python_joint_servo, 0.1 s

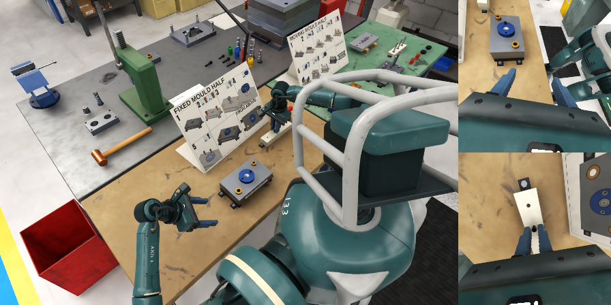R joints 63 57 -74 78 -103 81 -69, 504 -394 52, 1 0 -100, 100 -1 1, 15. L joints 27 41 -30 111 -82 88 -62, 357 105 140, -25 -73 -64, -94 33 0, 73. Torso joints 465. Base. Camera -10 322 948, 48 -41 -77, -68 -73 -3
right.servo_j([1.104, 0.991, -1.284, 1.362, -1.799, 1.408, -1.207])
right.gripper.move(0.015)
left.servo_j([0.477, 0.711, -0.530, 1.936, -1.437, 1.540, -1.089])
left.gripper.move(0.073)
torso.move(0.465)
base.move(0.000, 0.000, 0.000)

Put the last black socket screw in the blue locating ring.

right.gripper.move(0.007)
